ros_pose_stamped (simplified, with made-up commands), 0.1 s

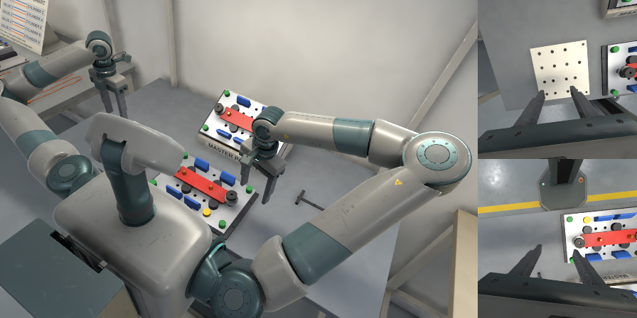R 385 -108 183, 1 1 -100, 24 97 1, 80. L 398 492 185, 0 0 -100, 0 -100 0, 66. Base. Camera -146 -300 867, 64 31 -71, 52 -85 9
right_pose: {position: {x: 0.3852, y: -0.1079, z: 0.1826}, orientation: {x: 0.123, y: 0.992, z: 0.007, w: 0.002}}
right_gripper: {position: 0.0797}
left_pose: {position: {x: 0.3984, y: 0.4919, z: 0.1854}, orientation: {x: -1.000, y: -0.002, z: 0.000, w: 0.000}}
left_gripper: {position: 0.0658}
base: {forward: 0.0000, left: 0.0000, turn_left: 0.000}

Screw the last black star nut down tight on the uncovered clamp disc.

right_pose: {position: {x: 0.3796, y: -0.1412, z: 0.1800}, orientation: {x: 0.123, y: 0.992, z: 0.001, w: -0.001}}
left_pose: {position: {x: 0.3985, y: 0.4924, z: 0.1852}, orientation: {x: -1.000, y: -0.002, z: 0.000, w: 0.000}}
base: {forward: 0.0001, left: 0.0000, turn_left: -0.001}
